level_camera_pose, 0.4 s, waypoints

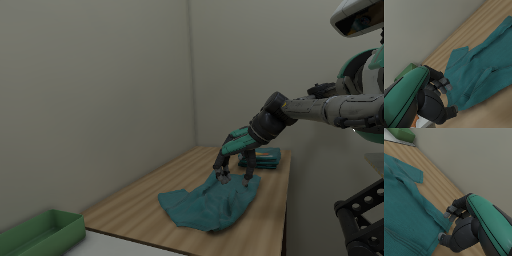R 158 264 932, -24 97 -1, -97 -24 9, 31, tips 15 24 124, 21 70 125, 4 70 125, -13 70 122, -28 72 109. L 104 232 599, -7 100 5, 84 8 -54, 32, tips 15 -23 124, 21 -70 125, 4 -70 125, -13 -70 122, -28 -72 110. Base. Camera 1160, -1 15 99, 100 6 0
R540566483476597499403476509031t500500500i500500500m500500500r500500500l500500500 L526558400493600505584508446032t500500500i500500500m500500500r500500500l500500500 B500500500

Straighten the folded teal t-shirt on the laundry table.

R549572482494600500401494508031 L526558400493600505584508447032
